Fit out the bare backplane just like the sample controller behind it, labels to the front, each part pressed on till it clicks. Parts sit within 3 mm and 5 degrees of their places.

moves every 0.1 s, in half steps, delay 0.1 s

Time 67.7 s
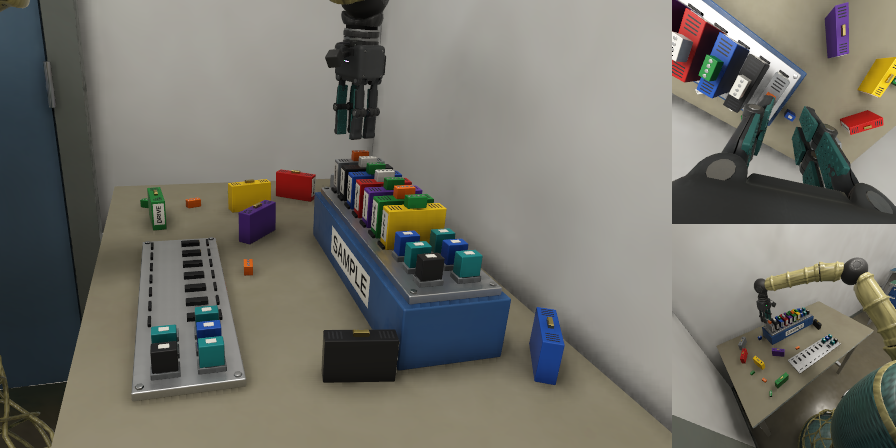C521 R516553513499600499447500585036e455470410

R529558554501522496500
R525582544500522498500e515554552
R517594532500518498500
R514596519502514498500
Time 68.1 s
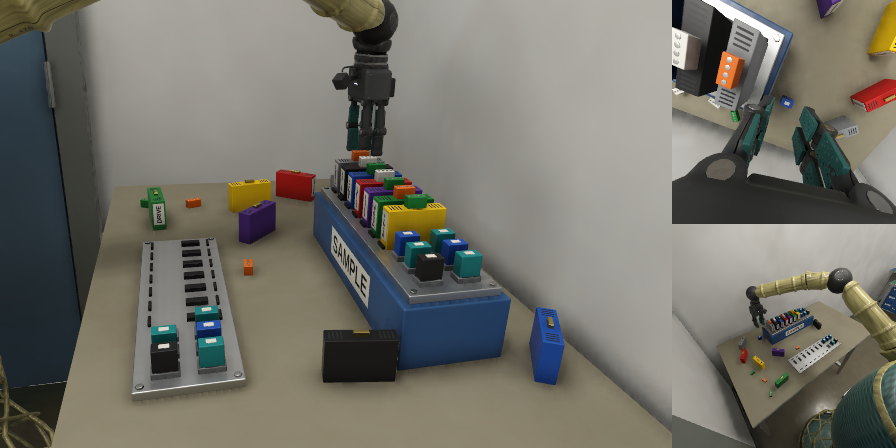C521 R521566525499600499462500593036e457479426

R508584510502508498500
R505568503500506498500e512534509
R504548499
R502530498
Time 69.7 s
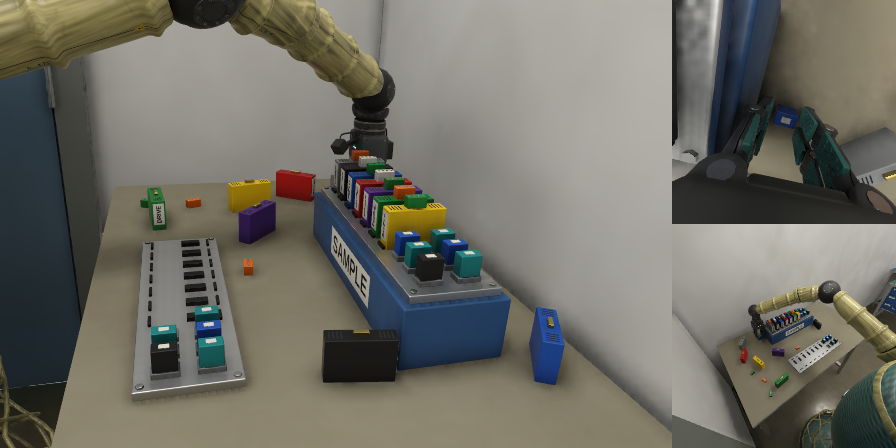C521 R522596527500600500470500595036e461494433

R499514504
R500506502
hold
hold
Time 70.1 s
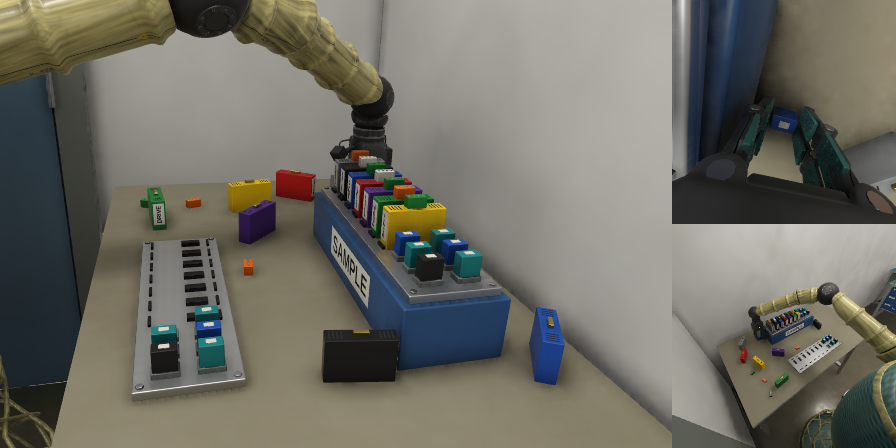C521 R522599528500600500470500595036e462497433

R500498500500500500464
hold
hold
hold
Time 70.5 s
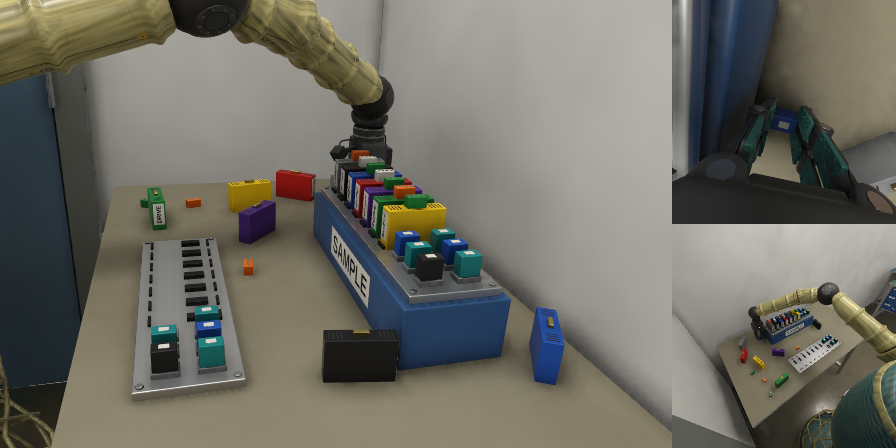C521 R522599528500600500470500595029e462496433

R500498500
R500488502
R502472502
R502452500
R500436500
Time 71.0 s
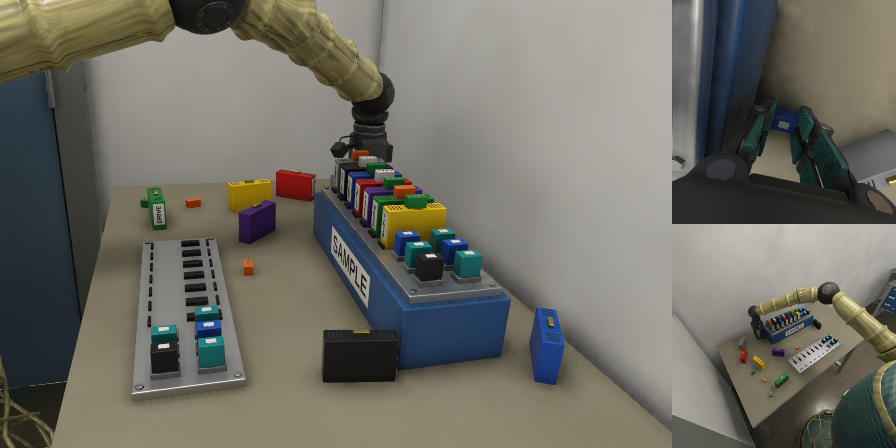C521 R523596528500600500470500595029e462495433

R498428498e490466488
R498426498e491468486
R500440498
R500456500
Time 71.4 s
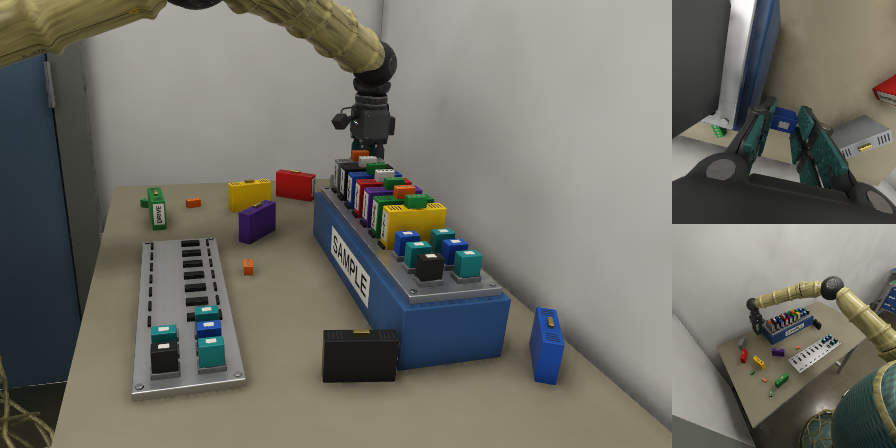C521 R522581527500600500470500595029e460488431

R500478502
hold
R500500498
hold
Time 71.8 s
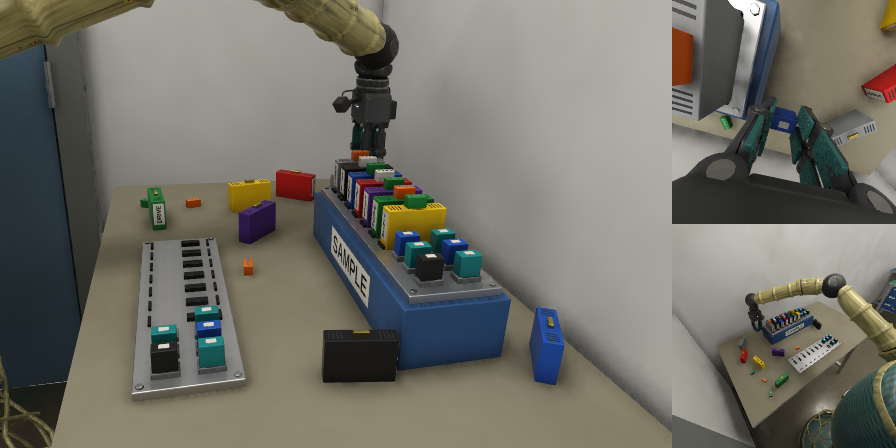C521 R522575528500600500470500595029e459485431

R498496498
R498482500500502500500
R497464497500506500500
R489442485500512500500
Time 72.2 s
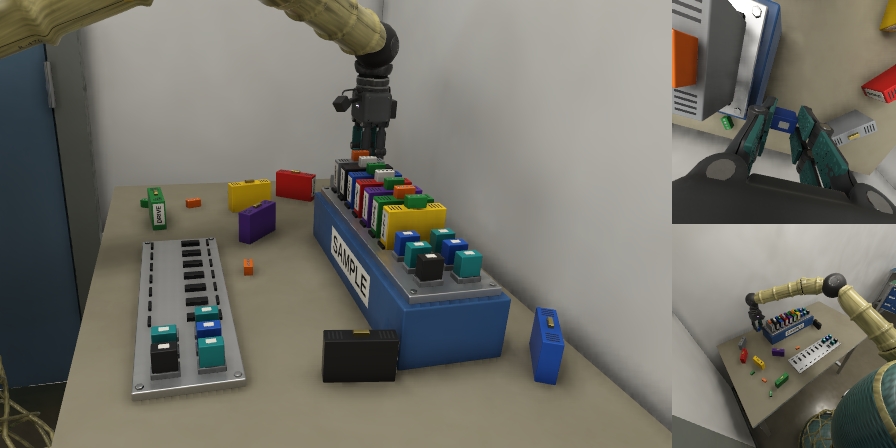C521 R522574527500600500470500596029e458484431

R482428469500516500500e482448461
R472418451500522500500e478436444
R462420438500528500500e472426432
R455434427500530502500e466424423
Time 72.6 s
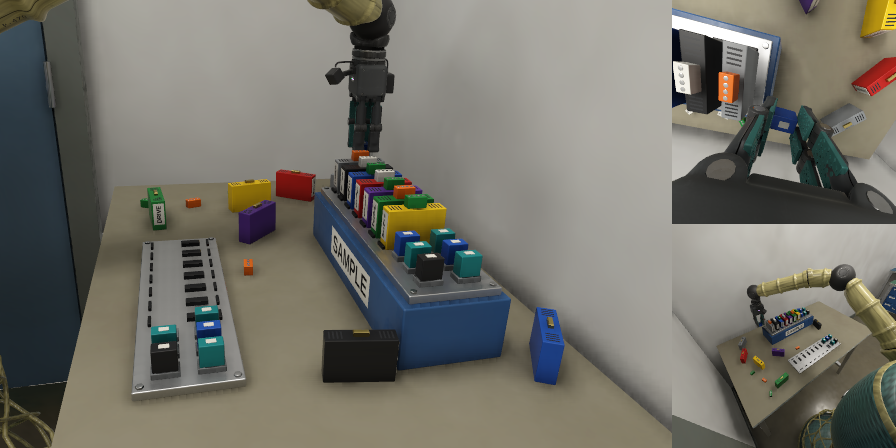C521 R519559521500600500482500598029e454473423

R449450417500532502500e465428419
R446466410500534502500e462434414
R445474404500534502500e458440413
R443484404500532502500e455446414
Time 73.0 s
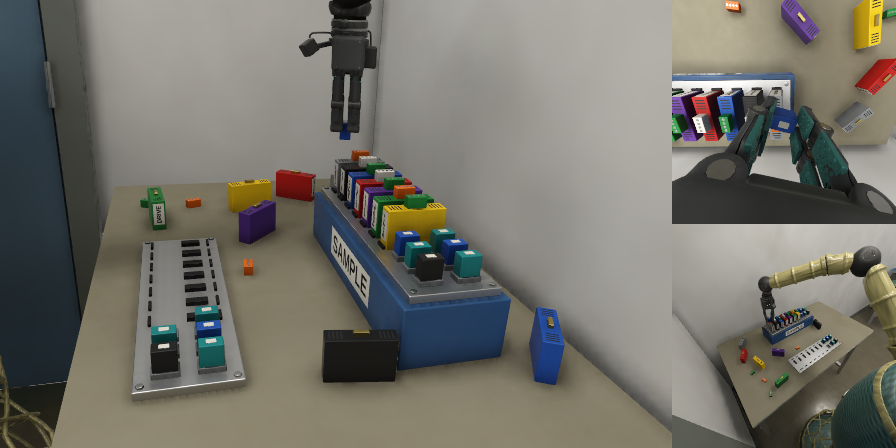C521 R508548503501600501506499600029e446456405

R441492403498534502500e454450418
R441498403498534502500e452456422
R441502405500532502500e451460424
R441508407500532502500e450464428
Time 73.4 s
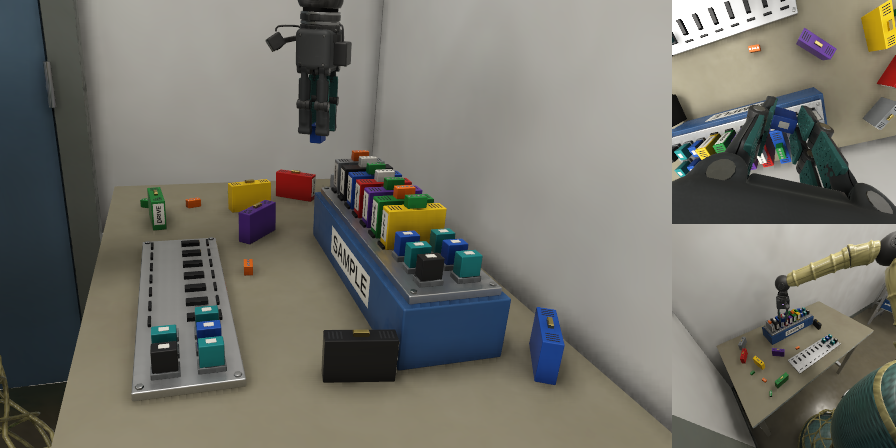C521 R496546482501600501531499595029e436445386

R442512408498534502500e449468434
R442516408498534502500
R442518408500532502500
R442522408500532502500
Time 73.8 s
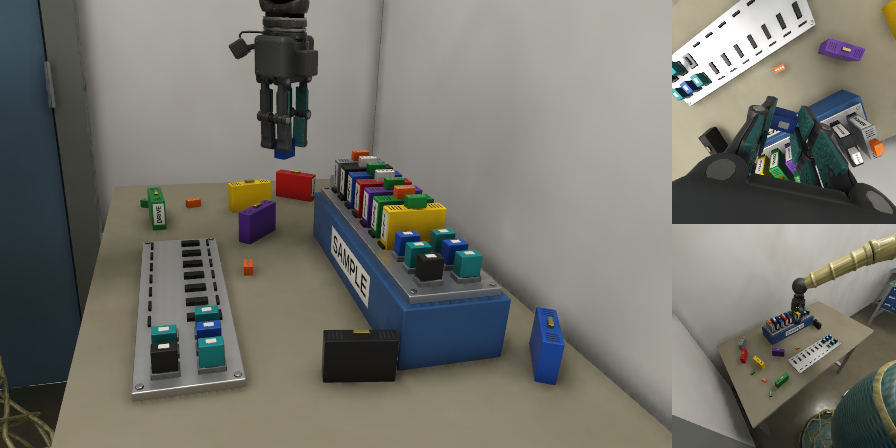C521 R484548462501600500554499584029e425438371

R444528408500532502500e449482442
R446532410498532502500e453486445
R446536412498532502500e451486450
R447538415498530502500e452488459
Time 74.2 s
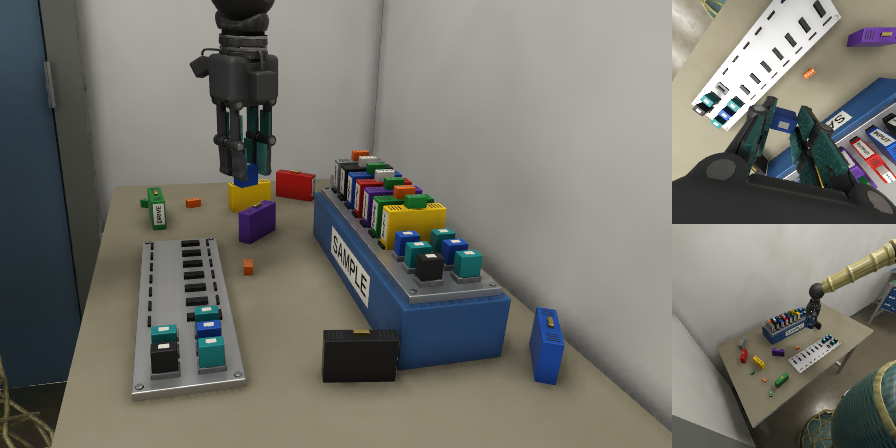C521 R472554442500600501572499569029e413433357

R450542419498530502500e456488466
R454550422500530500500e462490475
R455558425500530500500e471490483
R458564431498530500500e484492497
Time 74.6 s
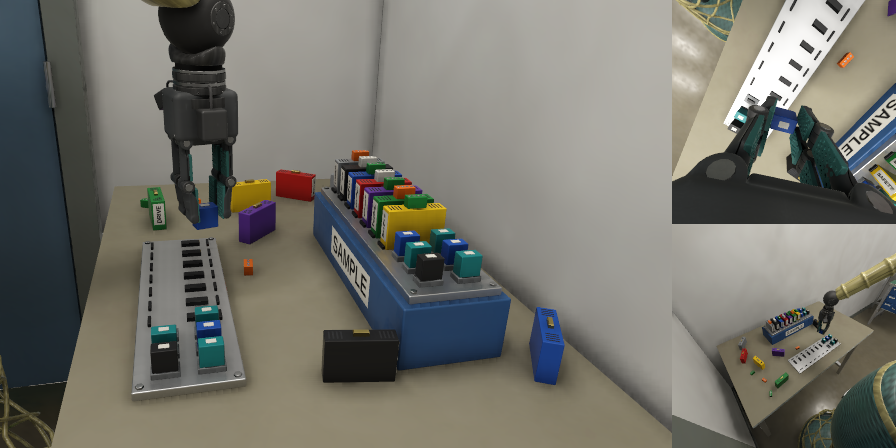C521 R461564423500600501586499551029e404431349

R461568442498526500500e497494512
R470570459498520502500e515496526
R480566471498516502500e527500535
R489556483500512500500e531504535
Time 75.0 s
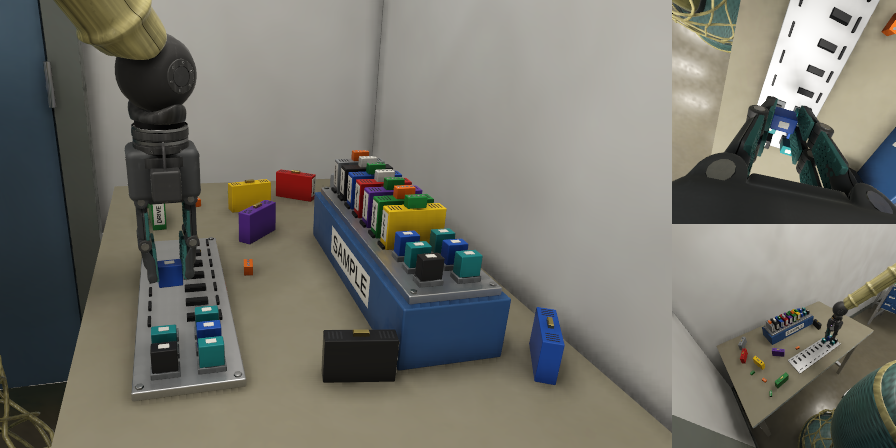C521 R453579410500600500594500533029e403430350

R495546493500508498500e530504533
R497530497
R498518500
R500508502
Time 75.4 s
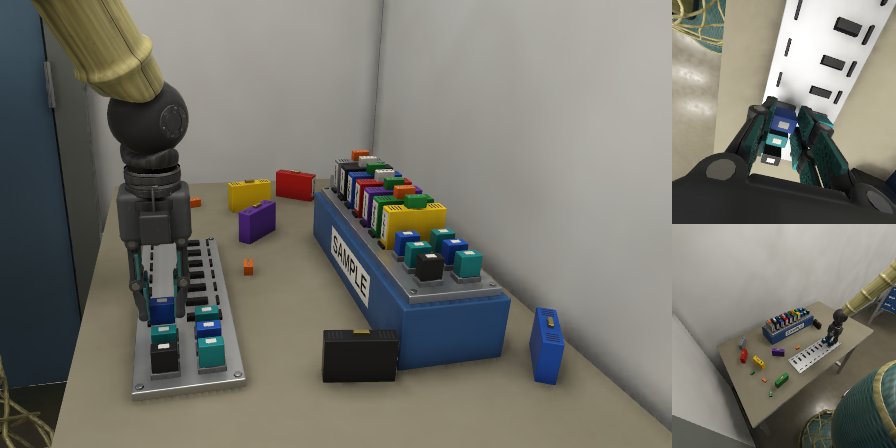C521 R452589408500600500596500527029e409431357

hold
hold
R500498500
hold
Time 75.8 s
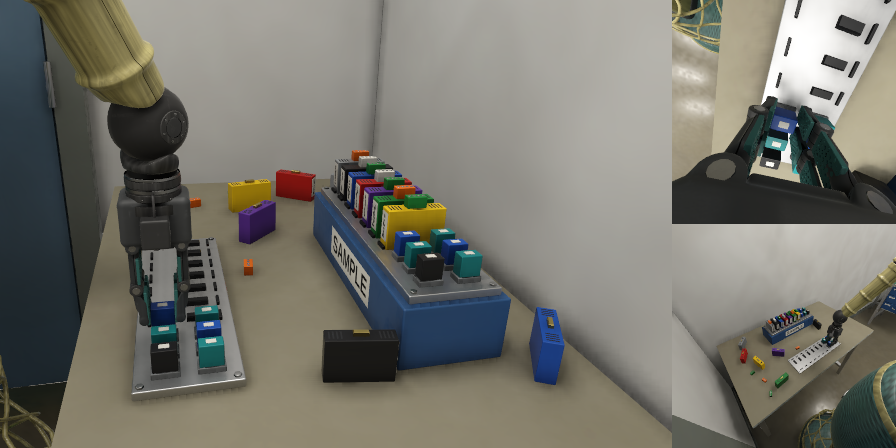C521 R452591408500600500596500527029e410431358

R500502500
R500506500
R502510500
R502510500
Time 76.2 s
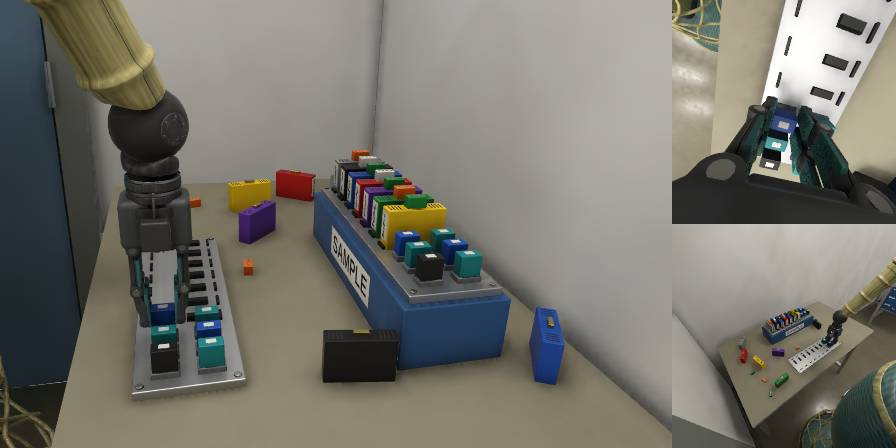C521 R452591408500600500596500527029e411432358

R500512500
R500514500
R500516500
R500516500
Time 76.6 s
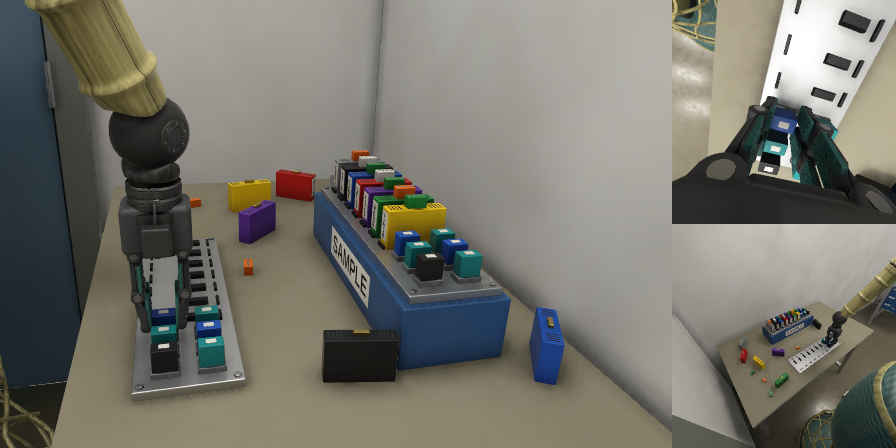C521 R452593408500600500596500527029e413432360

R500512502
hold
hold
R500506502
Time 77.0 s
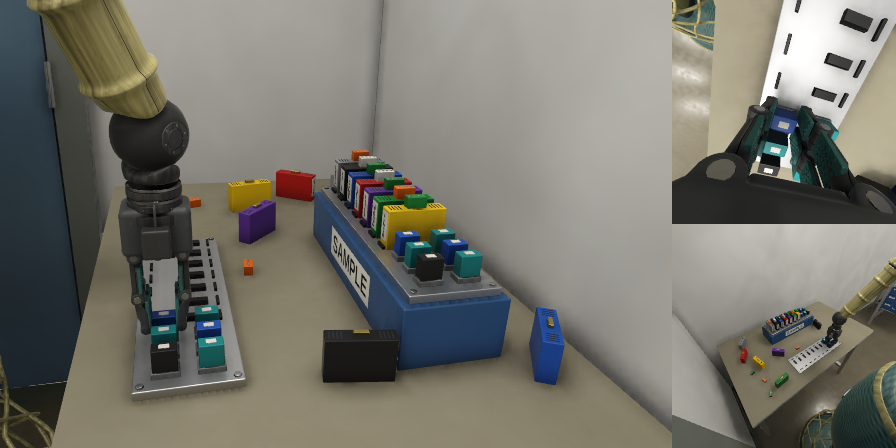C521 R452594408501600500596499527029e413432362

R500500502500500502514
R500500502500500500507
Re502502492
R498498502
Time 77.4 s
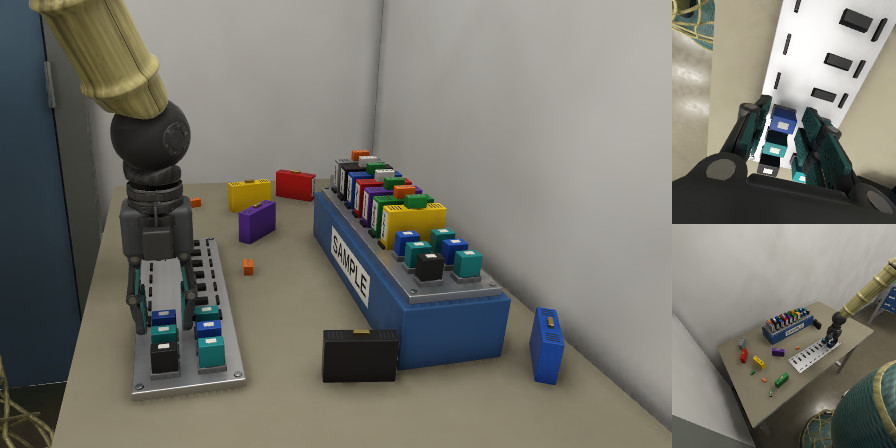C521 R452594408500600500596500527037e413432362

R498496498
R500486500
R500472502
R502458500500496500500
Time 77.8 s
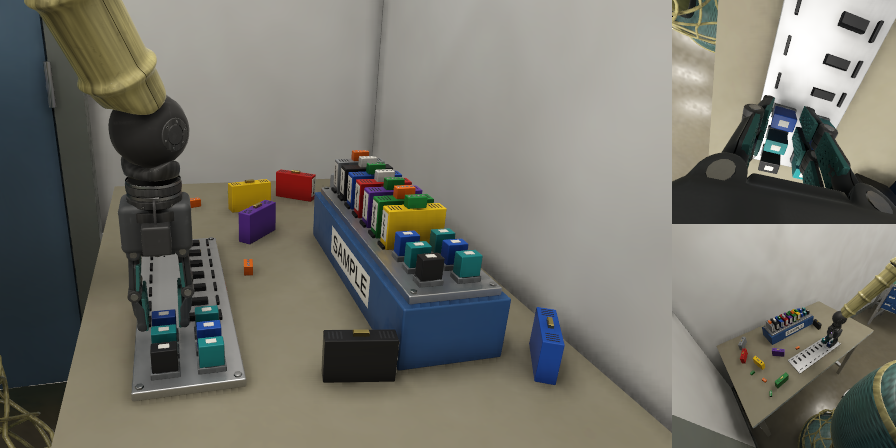C521 R452592408500600500596500527036e412432359

R507450497500488500500
R528450496500476502500e475514435
R550456495500464502506e494532425
R575468486500452500500e514546425
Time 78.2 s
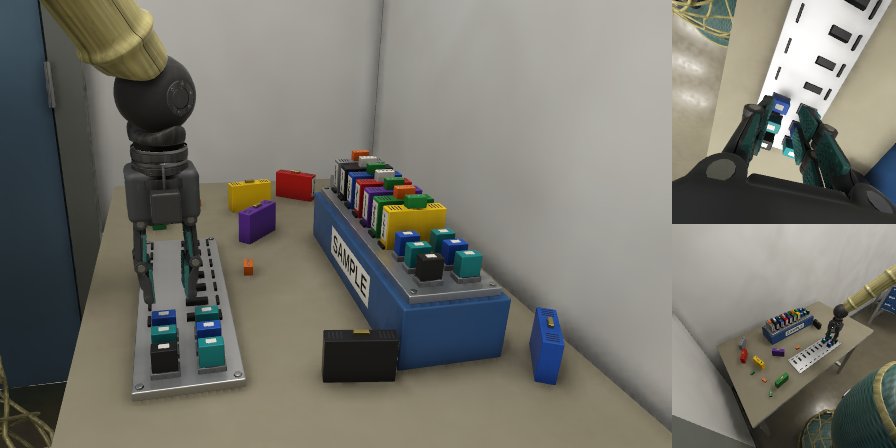C521 R456581408500600500592500539036e405432349

R592480481500446500500e531556433
R601492479500444500500e543564444
R603500478500442500500e549566455
R603504480498442498500e550562466
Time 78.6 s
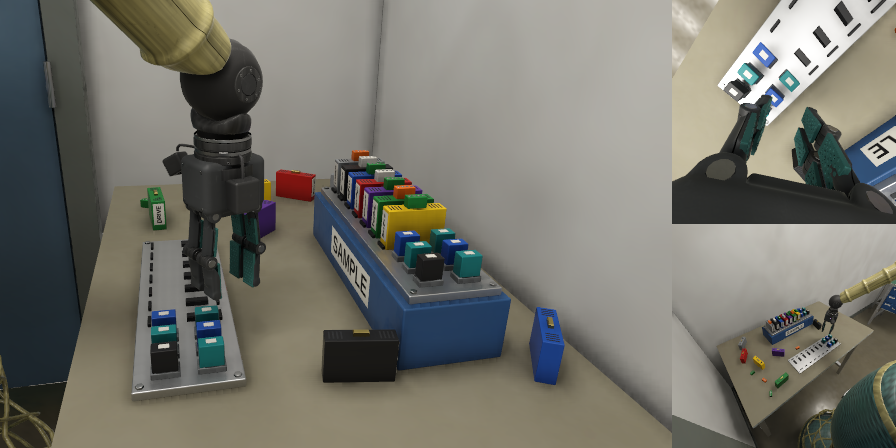C521 R476577404499600500569500572042e411444335

R602506482498444498500e550560476
R600508481500444498500e549558484
R596508480500444498500e546556488
R586510482500450498500e542550493
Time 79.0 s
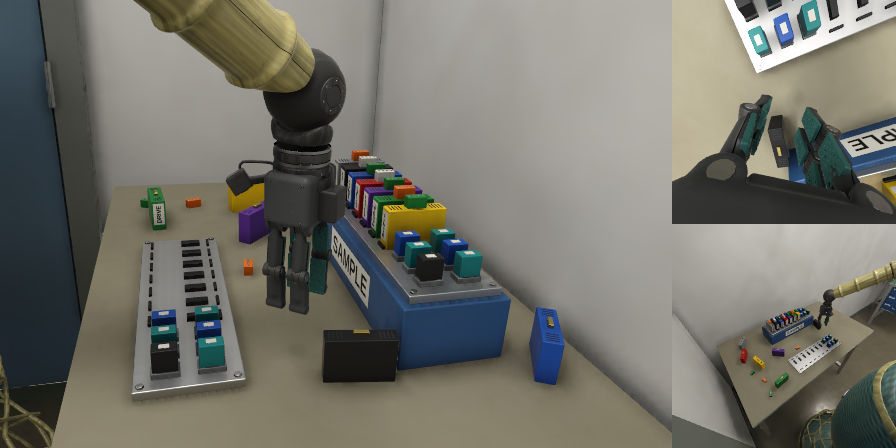C521 R498579399499600500532500595042e422457329

R573512485500454498500e537544498
R557512492498462498500e531536501
R540512494498470498500e524528501
R525510497500478498500
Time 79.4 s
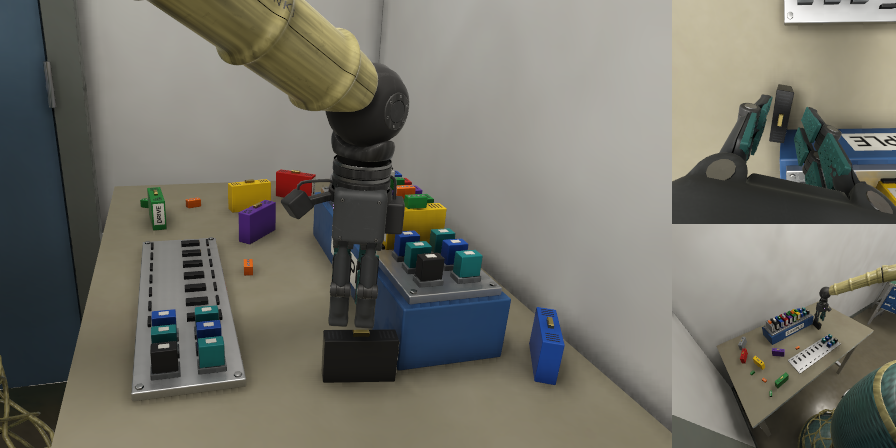C521 R513581396499600500501500600042e430467328

R513508499500486498500
R504504501
hold
R498500502500500500500
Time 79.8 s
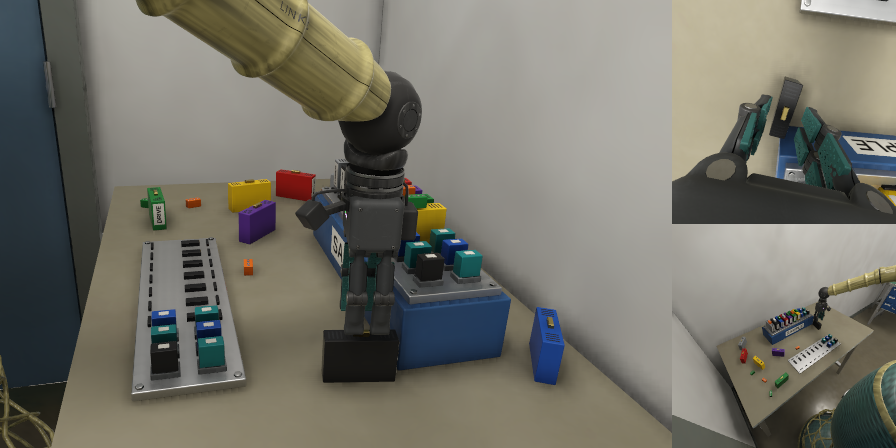C521 R515583396500600500492500600042e432470328

hold
hold
R500512502
R498524502500498500500
R498532498
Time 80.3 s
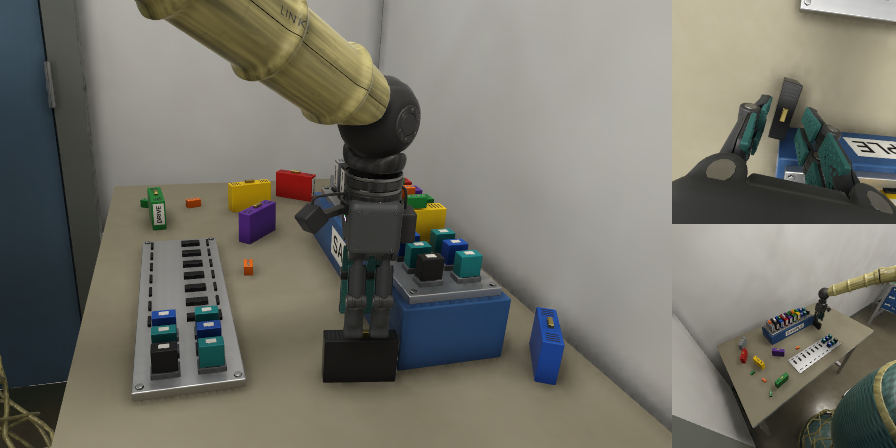C521 R515585396500600500491500600042e433470328

R498530498
R498522500
R500512502
R500504502
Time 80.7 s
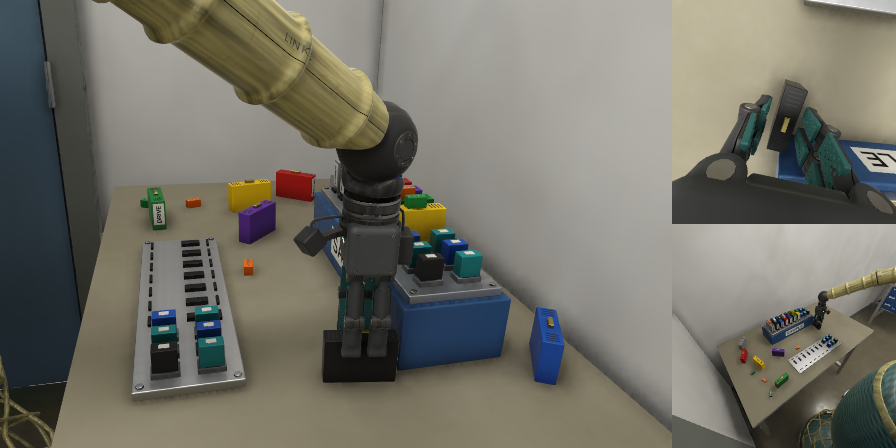C521 R515590395500600500491500600042e435472329

hold
R500500502500500500460
R500500502500500500460
R500500502500500500460
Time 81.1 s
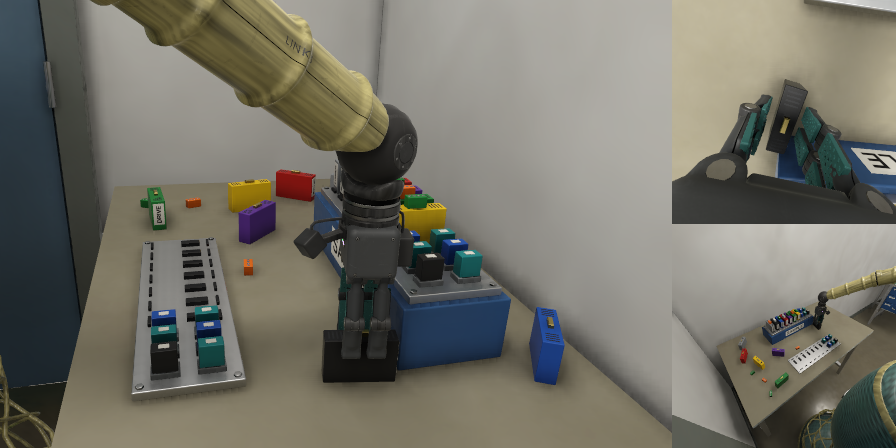C521 R515591396500600500491500600037e435472329

R500498500500500500472
R500496500
R498484502e493498494
R498472502e489494494
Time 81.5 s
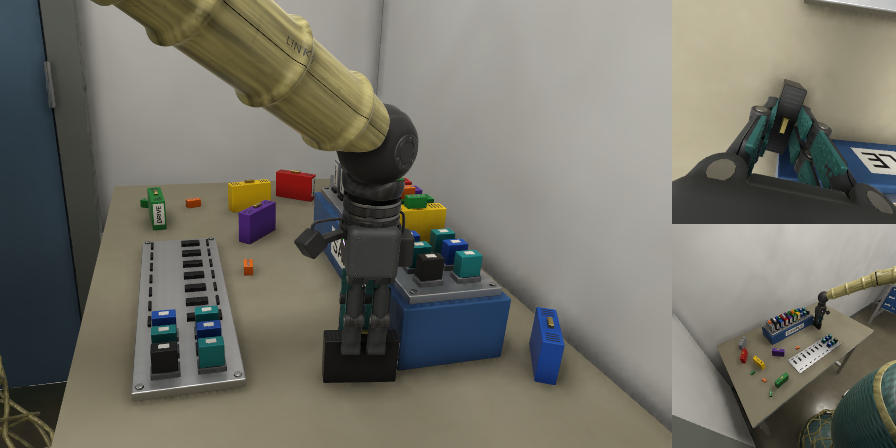C521 R515591396499600500491500600025e435472329

R498462502e487488493
R500460502e487486495
R500474502e492492498
hold
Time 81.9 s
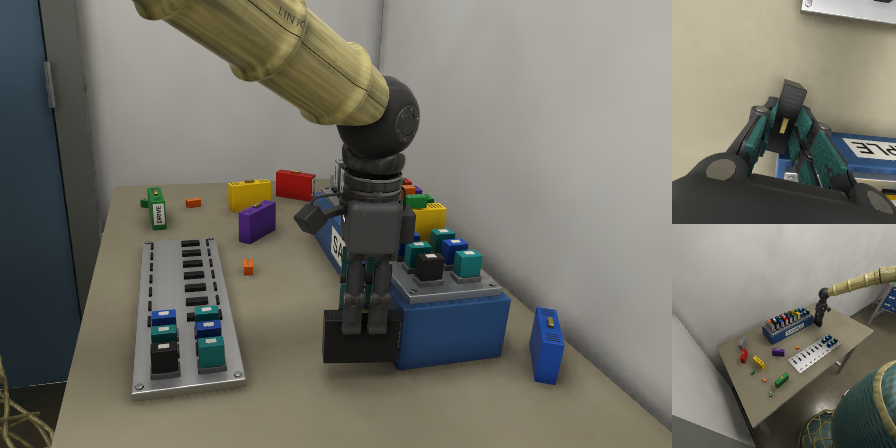C521 R515583396500600500491500600025e432470328

hold
R495498503500488500500
R488498510500474500500
R474498523500460500500
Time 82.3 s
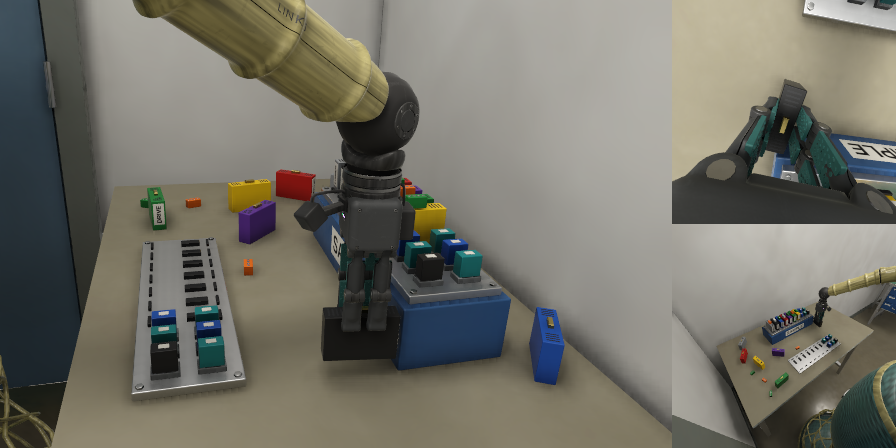C521 R514583396500600500484500599025e432470327

R465498537500448500500e499506494
R459498546500440498500e501508494
R452498551500436500500e503506497
R450496552500436500500e502504498
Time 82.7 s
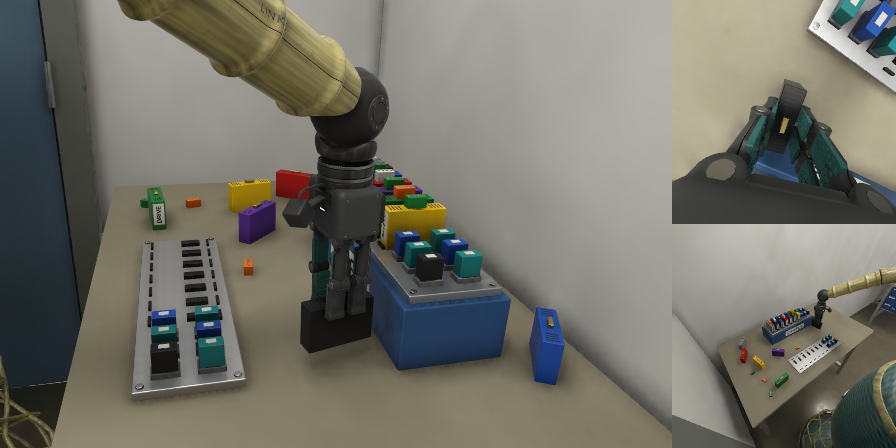C521 R506583404500600500447500585025e432471326

R449494554500436500500e503504503
R448496558500436500500e507504506
R446498558500436500500e510504510
R444500557502436502500e512502513
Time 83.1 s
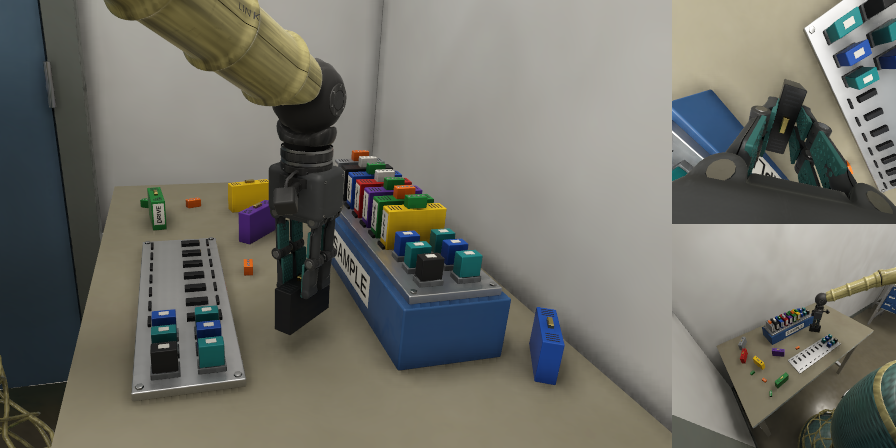C521 R495582416501600500413501549025e433472327

R444500557502436502500e513502515
R444500559500436500500e515502518
R446502560500436500500e518502520
R446500560502436500500e519502525
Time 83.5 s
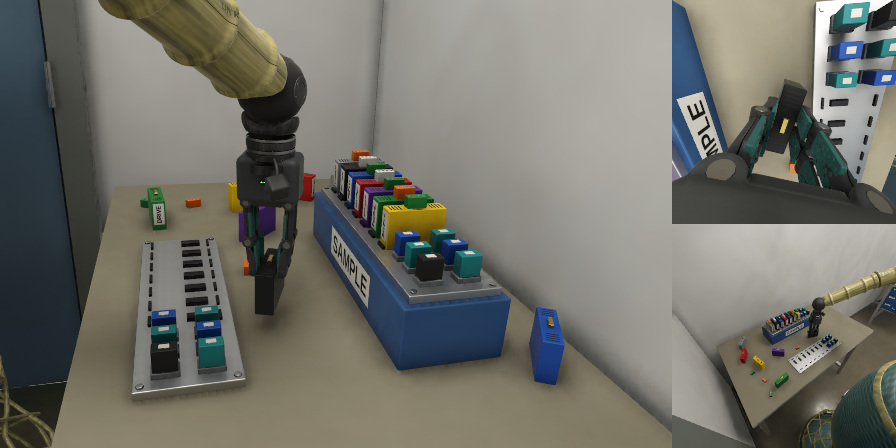C521 R483582429501600499400501502025e436472331

R444500559502436502500e519502527
R444498557500436500500e518502529
R446498558500436500500e520502531
R444498557502436502500e521500533
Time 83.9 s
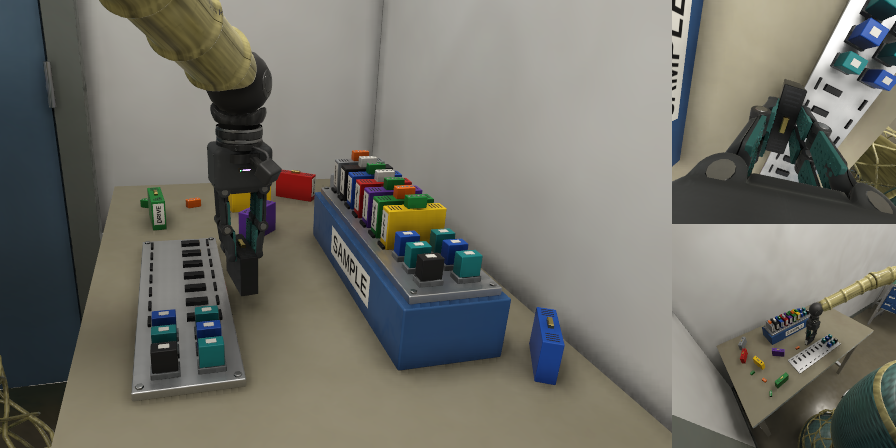C521 R471582441501600499411500455025e440472337

R447498556502438502500e521500535
R447500556502436500500e522502540
R446500558500436500500e525504542
R446500558500436500500e525504546
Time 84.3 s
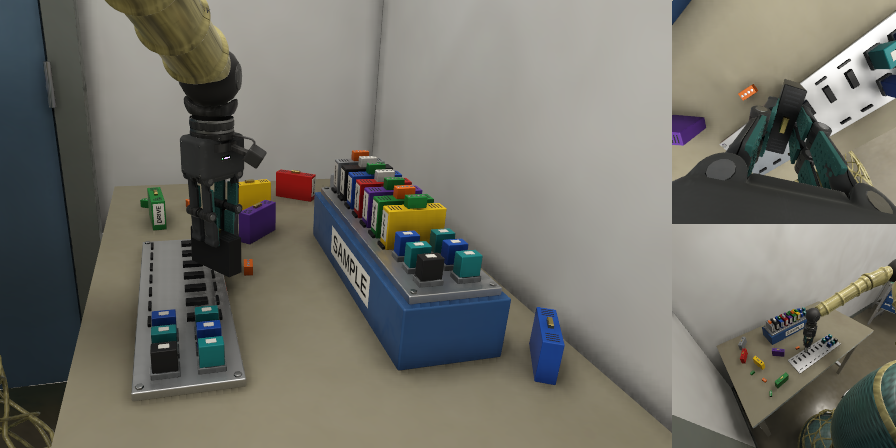C521 R459583453500600500443500418025e445472345

R449500554502436500500e521504544
R450500549502438500500e520506541
R453500545500440500500e522506542
R460500540500444502500e519508537
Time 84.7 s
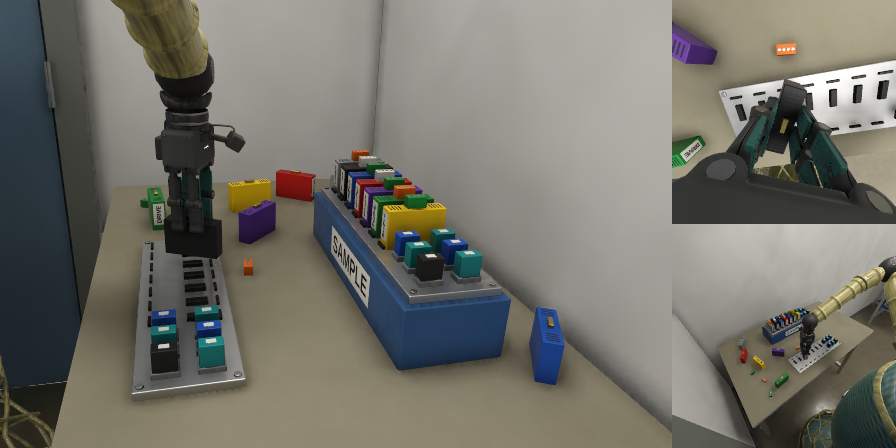C521 R447583465501600500487500401025e449472356

R470500534502450502500e514508530
R478500524502460500500e512510519
R486500515500470500500
R492506507500482500500
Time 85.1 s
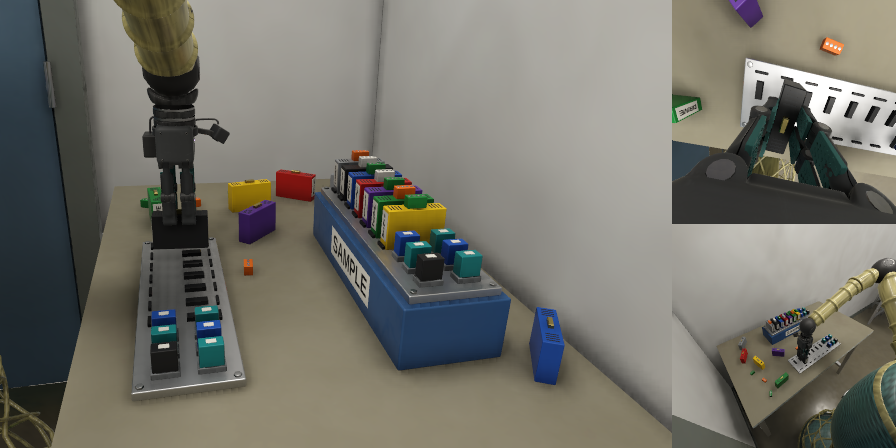C521 R441583471500600500522500402025e453474363

R498512502
hold
R500502500
hold
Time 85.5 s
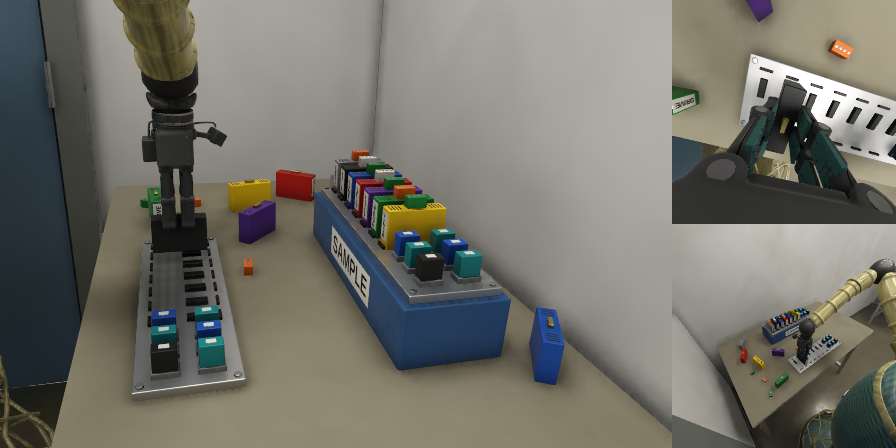C521 R441585472500600500527500404025e454475364

hold
R500502500
R500506498
R500508498
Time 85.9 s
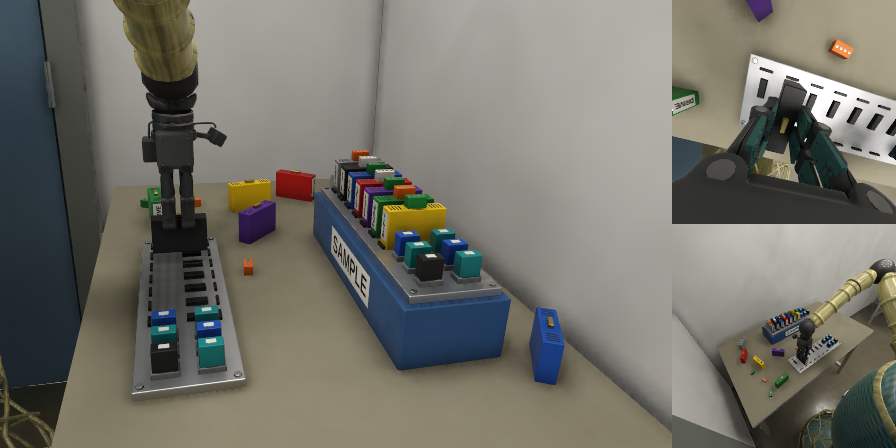C521 R441585472500600500527500404025e454475364

R500510500
R500510502
R500512500
R500514500
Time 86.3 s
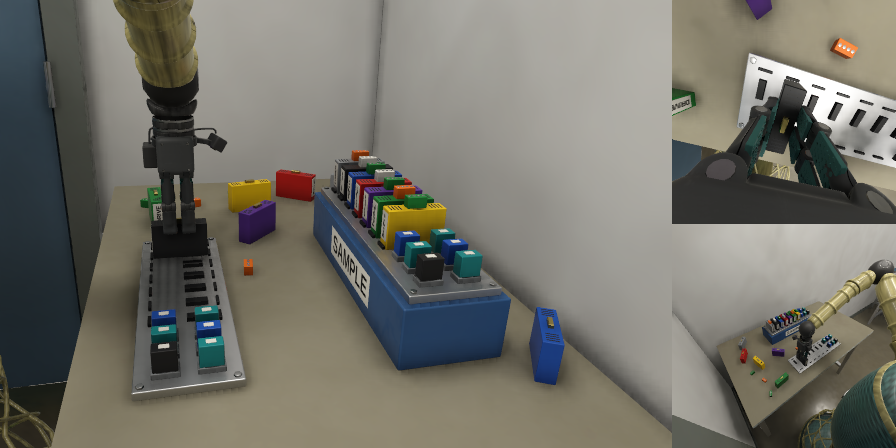C521 R441587472500600500527500404025e455476365

R498514500
R500514500
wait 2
R500508500
R500502500500500500515e502506498
R500502500500500500510
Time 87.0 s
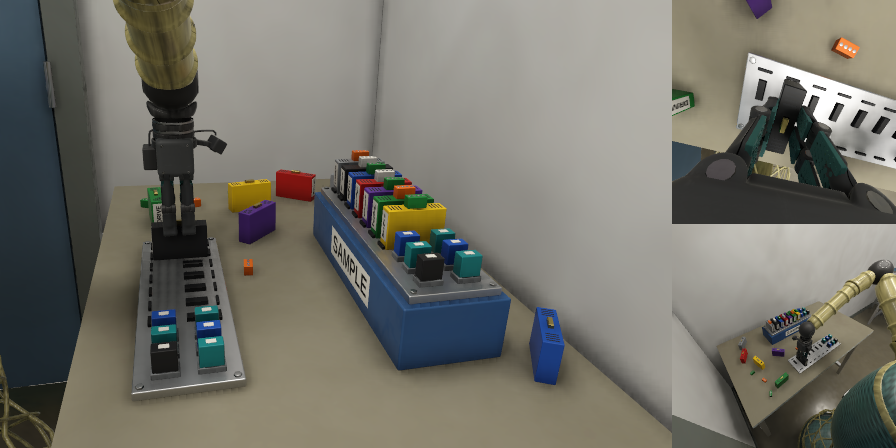C521 R441588472500600500527500404025e455476365

hold
hold
R498496500
R500482498
